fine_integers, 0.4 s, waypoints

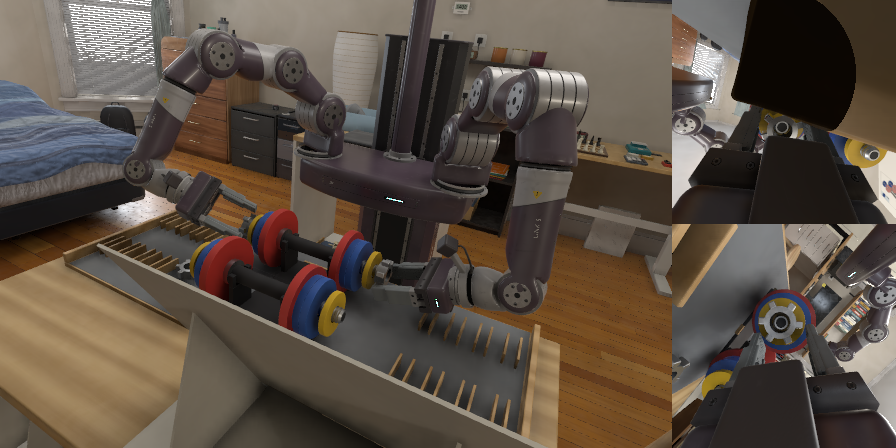R 400 -163 98, -28 90 -34, -77 0 63, 57. L 381 154 62, -5 -94 -34, 99 0 -15, 58. Base. Camera 979 330 455, -81 -39 -43, -47 88 9
40022,-16259,9806,-12673,19837,15947,5683,38120,15369,6193,14069,15700,-11556,5756,0,0,0

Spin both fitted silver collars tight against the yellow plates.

37848,-16164,6335,-12924,19450,15379,5744,39291,15287,10214,13987,15941,-11790,5728,31,-3,-1
